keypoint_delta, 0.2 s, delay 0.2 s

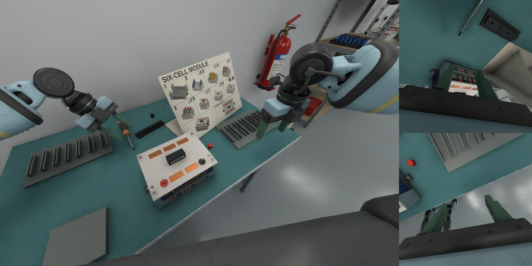R 236 317 303, 0 100 0, 94 0 35, 80. L -273 348 330, 47 88 4, 49 -29 82, 46. Base. Head -9 47. Camera 478, 0 73 68, 100 0 0

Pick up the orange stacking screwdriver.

R500500500501501500501501500 L485487574437537491405515511 B500500500
